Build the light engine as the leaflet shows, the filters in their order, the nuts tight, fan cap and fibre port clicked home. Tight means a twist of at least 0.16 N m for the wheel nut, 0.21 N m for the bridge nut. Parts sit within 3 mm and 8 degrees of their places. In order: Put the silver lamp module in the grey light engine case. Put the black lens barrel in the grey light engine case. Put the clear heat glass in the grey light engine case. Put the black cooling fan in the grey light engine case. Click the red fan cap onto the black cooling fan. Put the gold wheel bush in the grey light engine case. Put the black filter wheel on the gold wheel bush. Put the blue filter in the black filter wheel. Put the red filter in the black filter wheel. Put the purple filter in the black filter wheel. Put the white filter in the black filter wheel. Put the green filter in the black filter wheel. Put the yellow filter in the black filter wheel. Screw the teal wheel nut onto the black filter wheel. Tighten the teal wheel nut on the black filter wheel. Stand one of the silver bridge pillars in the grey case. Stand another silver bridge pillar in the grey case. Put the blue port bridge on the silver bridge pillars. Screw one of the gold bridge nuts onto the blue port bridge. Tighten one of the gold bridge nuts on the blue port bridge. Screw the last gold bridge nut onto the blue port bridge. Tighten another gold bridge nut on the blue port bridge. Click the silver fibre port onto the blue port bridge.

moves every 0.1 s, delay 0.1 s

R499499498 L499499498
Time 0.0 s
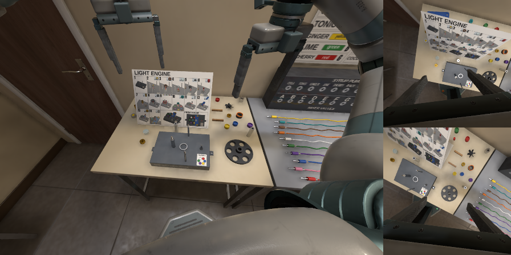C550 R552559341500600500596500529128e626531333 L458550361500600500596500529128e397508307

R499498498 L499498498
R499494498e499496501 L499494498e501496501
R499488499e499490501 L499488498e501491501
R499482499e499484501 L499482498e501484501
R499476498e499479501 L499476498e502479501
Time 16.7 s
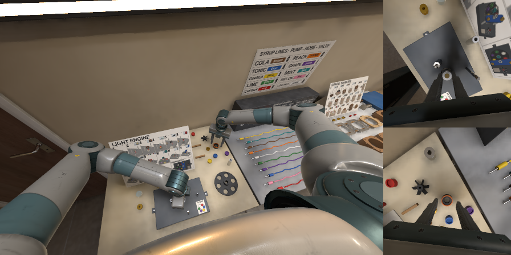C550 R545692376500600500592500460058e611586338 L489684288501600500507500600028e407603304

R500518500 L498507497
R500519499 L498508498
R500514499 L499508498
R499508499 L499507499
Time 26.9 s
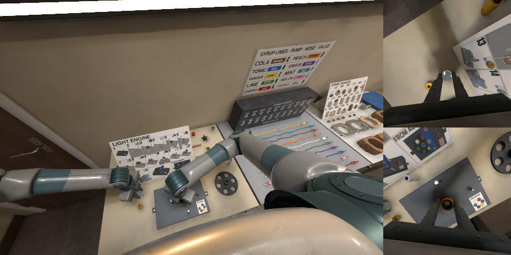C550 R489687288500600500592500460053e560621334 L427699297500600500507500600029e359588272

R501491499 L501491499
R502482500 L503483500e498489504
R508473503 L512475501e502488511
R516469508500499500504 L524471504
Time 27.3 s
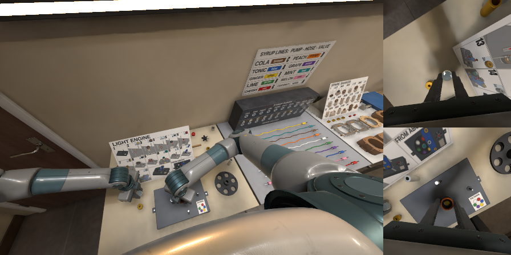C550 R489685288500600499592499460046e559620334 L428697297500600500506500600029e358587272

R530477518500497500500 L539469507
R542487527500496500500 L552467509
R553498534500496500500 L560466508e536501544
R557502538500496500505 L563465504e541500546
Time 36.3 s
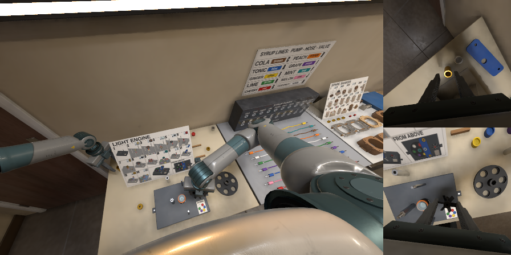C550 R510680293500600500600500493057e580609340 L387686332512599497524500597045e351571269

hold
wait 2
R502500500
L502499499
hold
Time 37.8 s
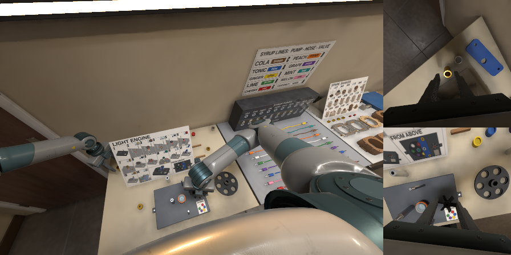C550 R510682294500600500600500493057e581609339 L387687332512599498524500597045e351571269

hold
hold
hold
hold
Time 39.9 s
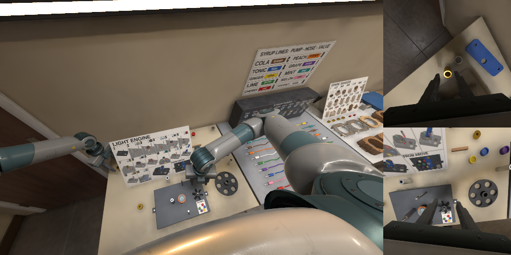C550 R512672307500600500600500503058e586597345 L387687332512599498524500597045e351571269

R513487570500486500495
R512485571500486500500
R511485572500486500500
R510485572501486500500
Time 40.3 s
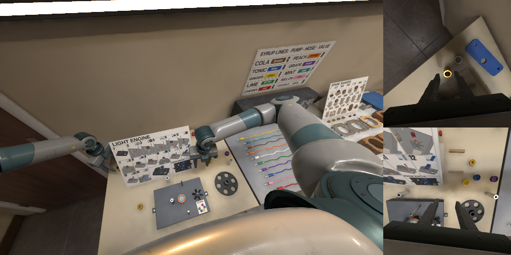C550 R515668329501600499598500518053e596583348 L387687332512599498524500597045e351571269

R511486572501486501494
R512487572501486501500
R512487571501486500500
R508487571501485500500e494481507
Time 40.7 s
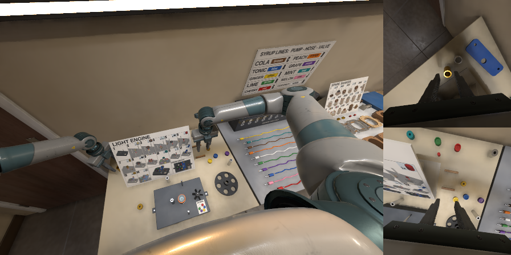C550 R518663353500600499594500533047e600574349 L387687332512599498524500597045e351571269

R502486571501484500493e485483510
R488486567501483500500e471488514
R472486559501482500500e458491517
R455488544501482500500
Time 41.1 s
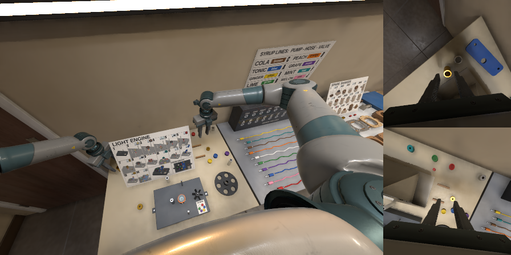C550 R519660376500600500587500549040e597568351 L387687332512599498524500597045e351571269

R442491529501483500493
R437500514501485500500
R438510505501487500500
R449524501501490500500
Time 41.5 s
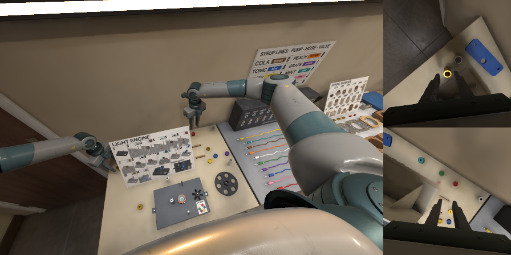C550 R503657387500600499576500564033e579567356 L387687332512599497524500597045e351571269

R462535500501492500500
R478542499
R488544499
R495545499501499501500
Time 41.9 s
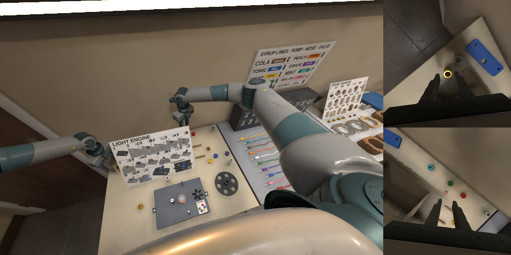C550 R489666388501600499570500572033e564574357 L387687332512599498524499597045e351571269

R498544498
R499544499
R499543499
R500538500
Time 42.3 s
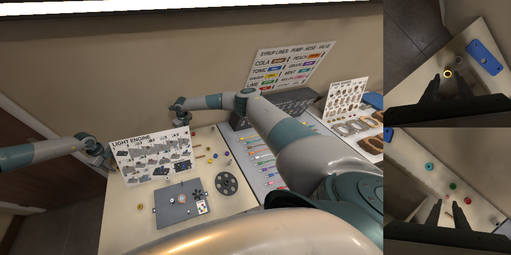C550 R487681388500600500569500572033e559582355 L387687332512599498524499597045e351571269

R500531499
R501519499
hold
R502503499
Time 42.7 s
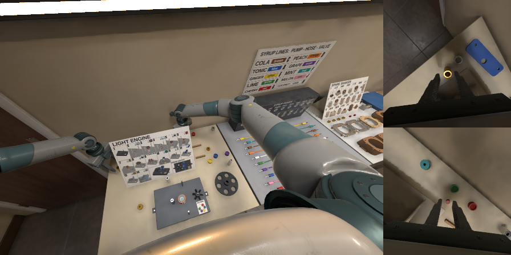C550 R487692388500600500569500572033e556589353 L387687332512599498524500597045e351571269

hold
hold
hold
R503504499
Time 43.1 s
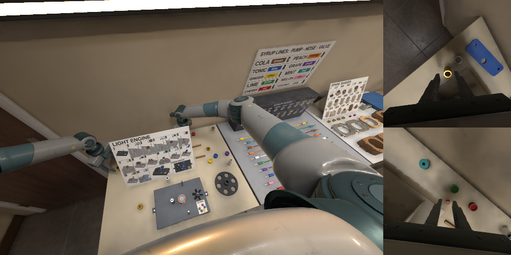C550 R487693388500600500569500572033e556589353 L387687332512599498524499597045e351571269

R505510499
R506515499
R504516499
R503512499
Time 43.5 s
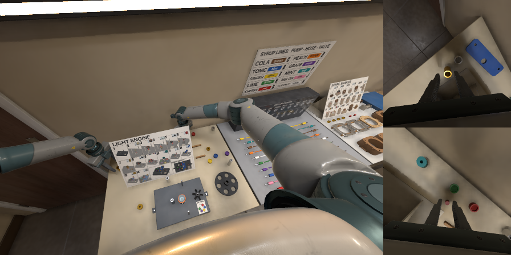C550 R488697388500600500569500572033e556591352 L387687332512599498524500597045e351571269

R502508498
hold
R501501499
hold
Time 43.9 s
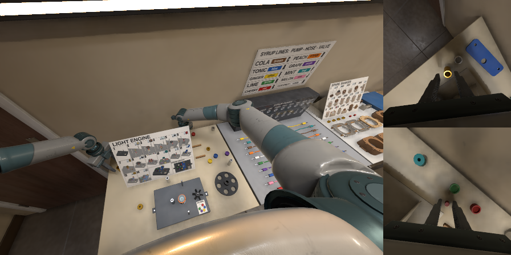C550 R488700388500600500569500572033e555593351 L387687332512599498524500597045e351571269

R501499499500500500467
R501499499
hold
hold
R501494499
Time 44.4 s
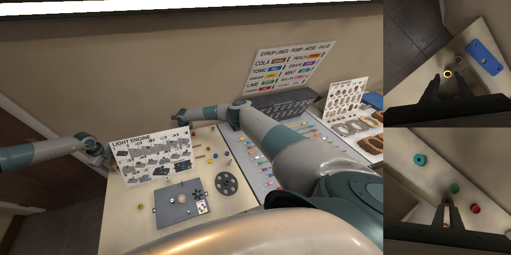C550 R488700388500600500569500572014e555593351 L387687332512599498524500597045e351571269

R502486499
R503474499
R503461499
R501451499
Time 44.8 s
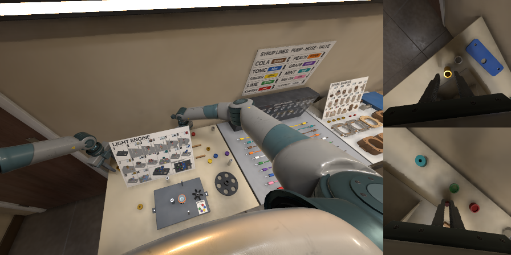C550 R488696388500600500569499572014e556591352 L387687332512599498524500597045e351571269

R500444500
R500441500
R501440499
R501439499
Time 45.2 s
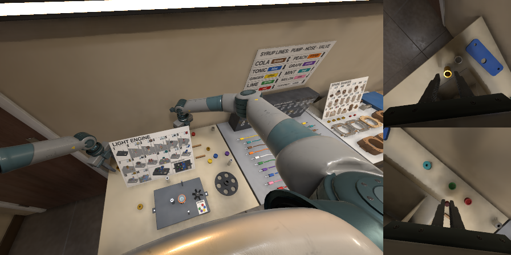C550 R488680388500600501569499572014e561581355 L387687332512599498524500597045e351571269

R501439499
R501439499
R501440499
R502441499
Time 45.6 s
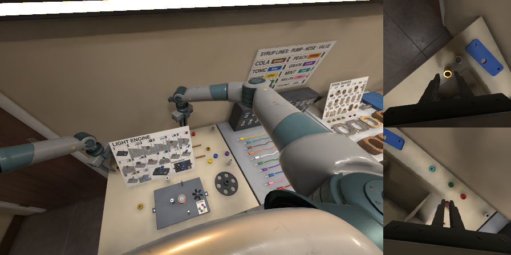C550 R488661388500600501569500572013e565571358 L387687332512599498524500597045e351571269

R502442499
R502441495
R503440491
R505446480
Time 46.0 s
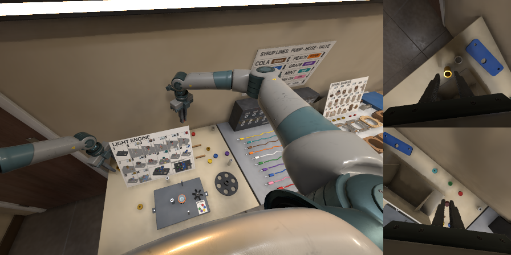C550 R488642388500600501569500572013e568560359 L387687332512599498524500597045e351571269

R508456469e514474500 Le502501503
R511473456
R516492445
R517509438
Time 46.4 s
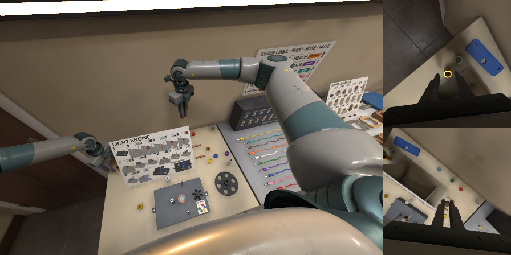C550 R490627380500600501569499572013e573552359 L387687332512599497524500597045e351571269

R516520436
R514528436
R513534436
R513537437
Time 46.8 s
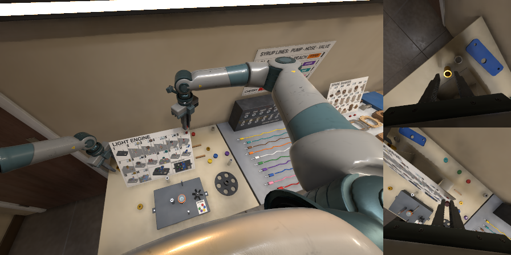C550 R495632361500600501569499572013e579554358 L387687332512599498524500597045e351571269

R513539438
R513540440e500530496
R514541441e500531496
R515540441
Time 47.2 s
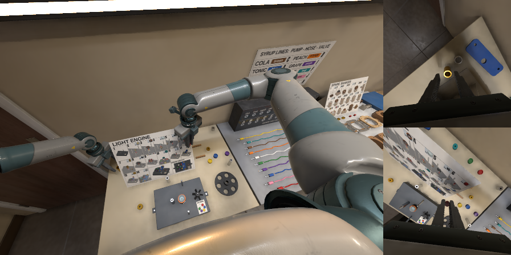C550 R499644341501600501569499572013e581563357 L387687332512599498524500597045e351571269

R515539441
R515538440
R514538439
R514538439
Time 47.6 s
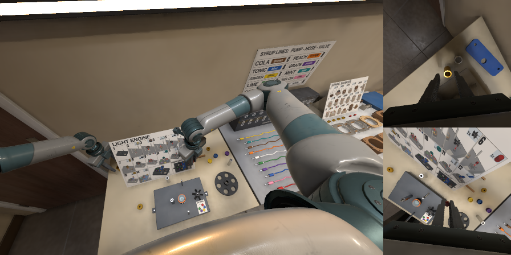C550 R503657323500600500569499572013e579574355 L387687332512599498524500597045e351571269

R514538440
R513537444
R512534451
R509530462
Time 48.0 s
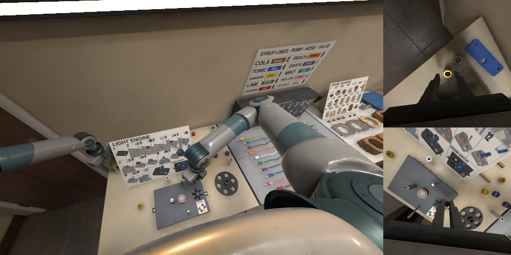C550 R507670304501600500569499572013e576590351 L387687332512599498524500597045e351571269

R506527476
R504521488
R502512495
hold
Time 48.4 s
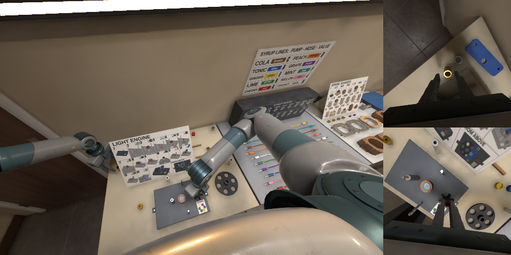C550 R509679295501600500569499572013e575600347 L387687332512599498524499597045e351571269

R501501499
hold
hold
R501502499
R501504498
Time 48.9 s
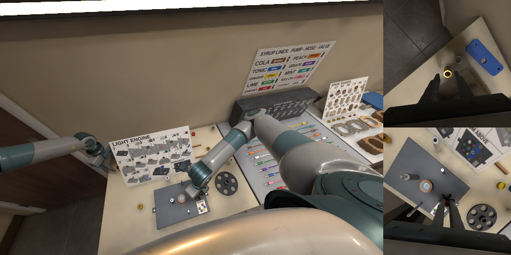C550 R510680294500600500569500572013e575601346 L387687332512599498524500597045e351571269

R501506498
R501506498
R501506498
R501505498
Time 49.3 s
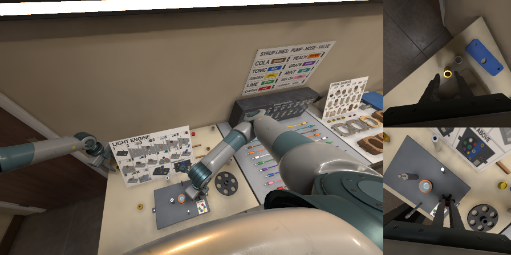C550 R510682294501600500569500572013e575602345 L387687332512599498524500597045e351571269

hold
R500502499
hold
hold
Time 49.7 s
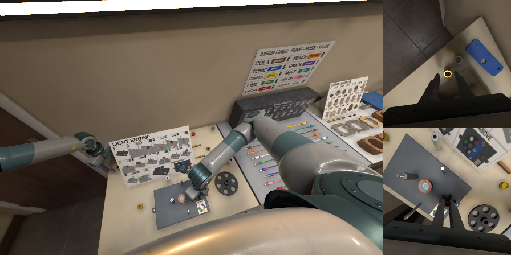C550 R510684294501600500569500572013e575603345 L387687332512599498524500597045e351571269

hold
R501502499
R501504499
R501506499
R501508499
hold
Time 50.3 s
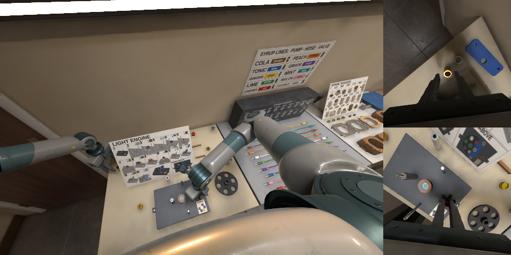C550 R510684294501600500569499572013e575603345 L387687332512599498524499597045e351571269

hold
R500503499
R501500499
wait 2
L501498499
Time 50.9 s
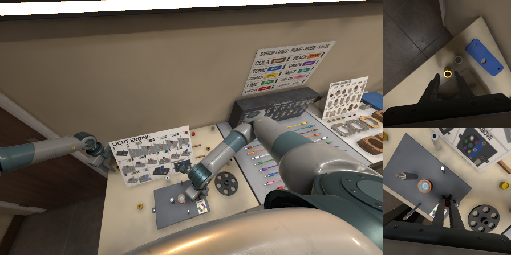C550 R510684294500600500569500572013e575603345 L387687332512599497524500597045e351571269

hold
hold
R501499499
R501498498
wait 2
L501505499
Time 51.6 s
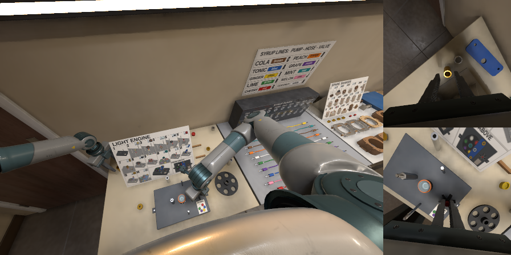C550 R510684294500600500569500572013e575603345 L387687332512599497524500597045e351571269

L501512500
L501517500
L502518499
L502513499
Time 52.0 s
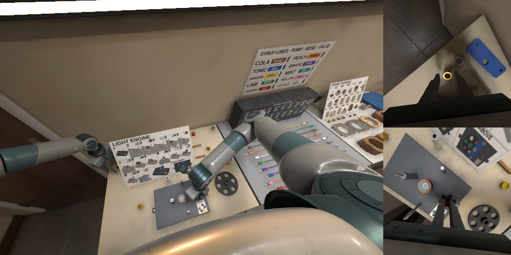C550 R510684294500600500569500572013e575603345 L387690332512599497524500597045e352573270

L501508499
hold
hold
hold
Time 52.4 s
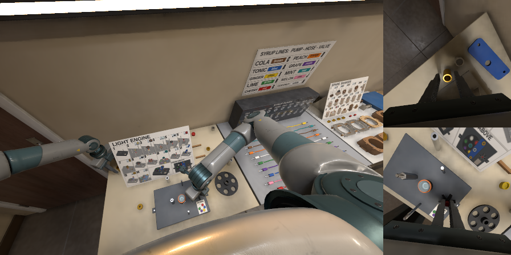C550 R510684294500600500569500572013e575603344 L387693332512599497524500597045e353575271

L501499499500500500474
hold
hold
hold
R501498498500500500514 L501497499
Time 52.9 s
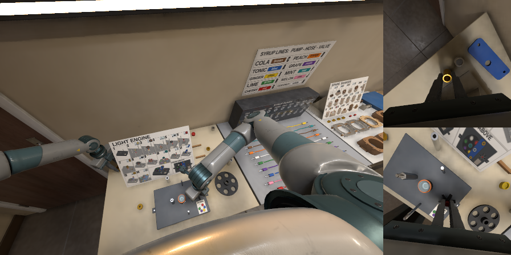C550 R510684294500600500569499572013e575603344 L387694332512599497524500597027e353575271

R501498498500500500508 L501490499e500493503
R501497499 L499481496500500500490
R501492500 L494472487
R502484500 L488466475
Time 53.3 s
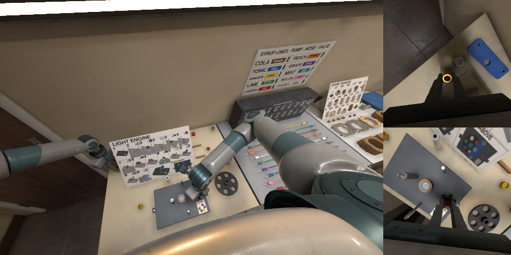C550 R510684293500600500569500572021e575603345 L387692332512599498524499597027e353574271

R507476501 L482463462
R514473504500500500507 L480462453
R528480509 L491463449
R541492514500500500506 L507465451
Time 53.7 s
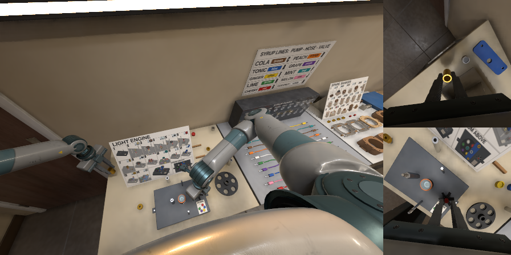C550 R511678294500600500569500572028e576599346 L382681322512599498524499597027e345566259

R552504519 L530470457
R558511523500500500507 L548475465e496491491
R560515525 L561481472e502496508
R561516525500500500508 L567484477e506501519
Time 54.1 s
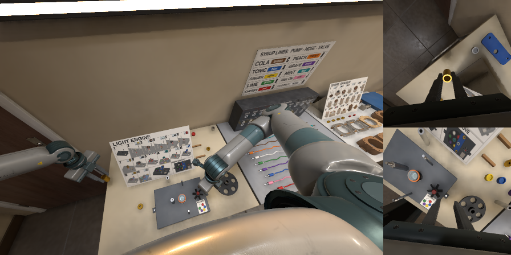C549 R525677300500600500569500572041e595592345 L388671309512599498524499597027e341561248

R561516524e567469473 L570487480e510505528
R558515522 L570488481e513509533
R549516518 L571489481e517511539
R537517513 L571489480e519512542
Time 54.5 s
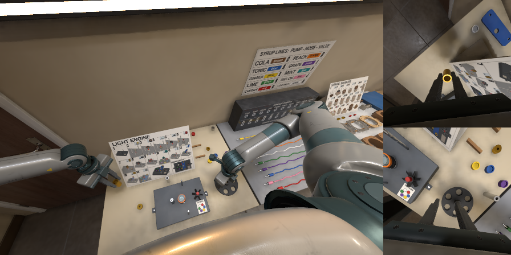C550 R544682308500600500569500572049e617583336 L409667302512599497524500597027e343562255

R523519508 L572489480
R512519504 L571489481
R504514501 L570489482
L570489482e541521555
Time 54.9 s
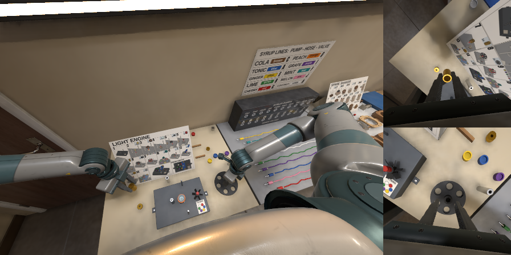C550 R553688312500600500569500572049e625580331 L432663296512599497524500597027e350567270

L570488482e548521557
L570488480e554521557
L570488479
L568490479
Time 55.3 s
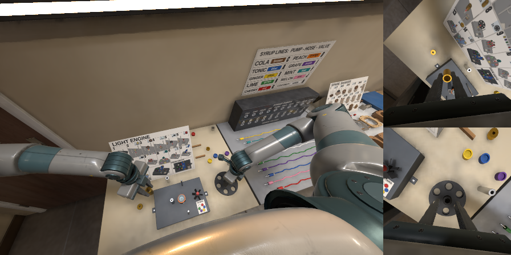C550 R554690312500600500569500572049e625581331 L454660291512599497524500597027e364574288

L558500482
L545511486
L528519490
L514522494
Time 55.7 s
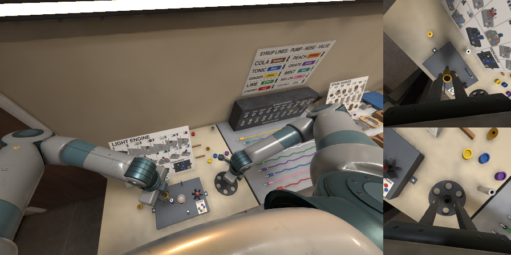C550 R553690312500600500569500572049e624581331 L473659285512599497524500597027e383583301

L505516497
L501509498
hold
hold
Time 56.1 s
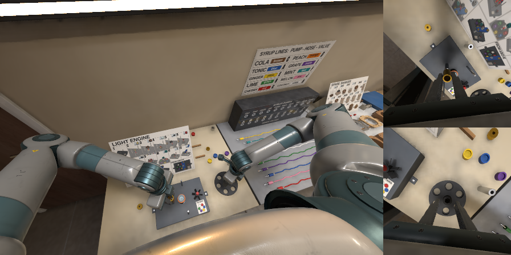C550 R553690312500600500569500572049e624581331 L477665284512599497524500597027e387589302

hold
hold
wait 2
R498499498 L498500498
hold
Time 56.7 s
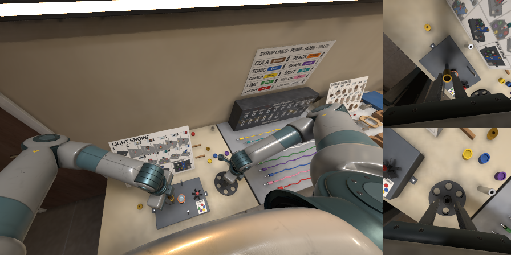C550 R553690312500600500569500572049e624581331 L477666284512599497524500597027e387589301

hold
L498499499
hold
hold
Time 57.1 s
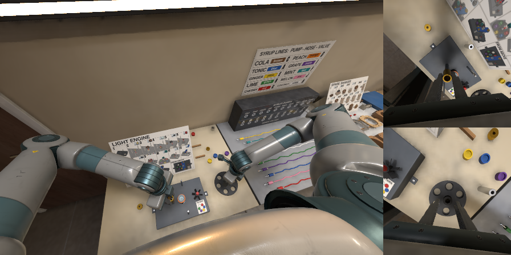C550 R553690312500600500569500572049e624581331 L477666284512599497524500597027e386589301

hold
R500506500 L499501499
R500512501 L498503499
R500518500 L498506499e500500499
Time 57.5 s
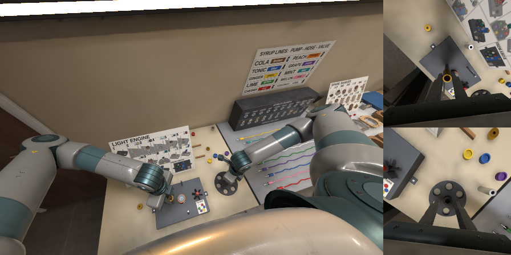C550 R553691312500600500569500572049e624581331 L477666284512599497524500597027e386589301

R500518500 L498506500
R500514499 L499506500
R500508499 L500506500
hold
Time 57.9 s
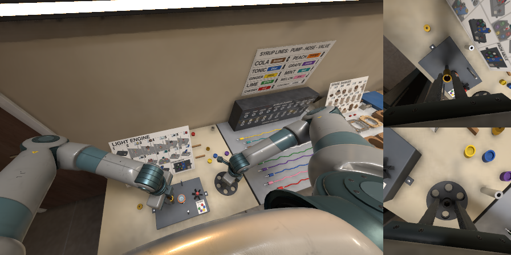C550 R553697312500600500569500572049e623584331 L476668285512599497524500597027e386589301

R499501499 L499502499
R499500499
R499500499500500500460
R500499499500500500460
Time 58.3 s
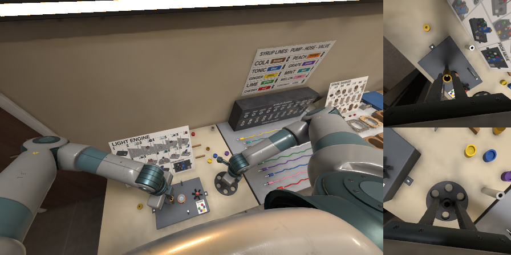C550 R553697312500600500569500572045e622585331 L476669285512599497524500597027e386590300

R500499499500500500469
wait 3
L499506499
L498515499
L498526499
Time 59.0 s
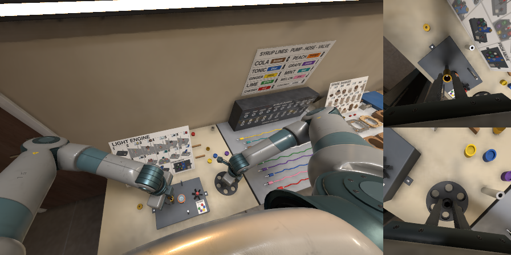C550 R553697312500600500569500572031e622585331 L476670285512599497524500597027e386590300

R499498499 L498533498
R499490499 L499532498
R498480499 L499527499
R494466501 L499518499e503507497
